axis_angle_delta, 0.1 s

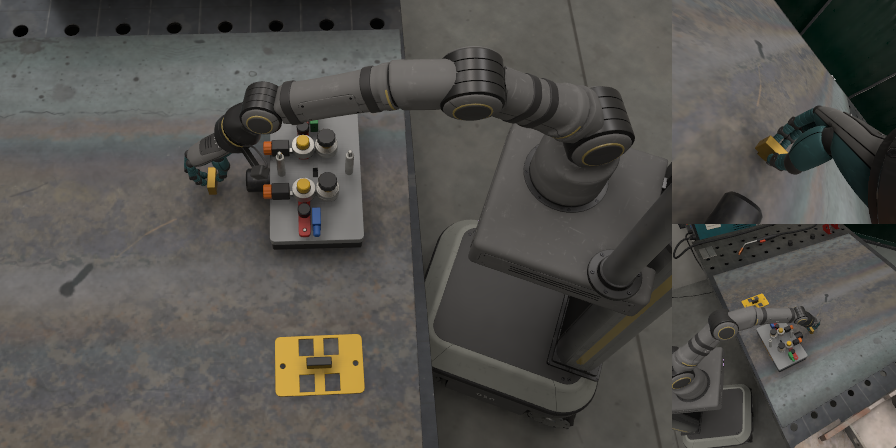R 635 241 43, 0 0 -100, 92 39 0, 15, tips 13 25 105, 21 52 106, 6 52 106. Base. Camera 216 764 1215, 14 -40 -91, -93 -36 1

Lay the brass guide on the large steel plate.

position: 0.0 0.0 1.6; rotation: 0.38 -0.92 -0.03 0.1; gripper: 3.4; thumb: 0.0 -1.1 -0.1; index: 0.0 1.1 -0.1; middle: 0.0 1.2 -0.1
base: 0.0 0.0 0.0
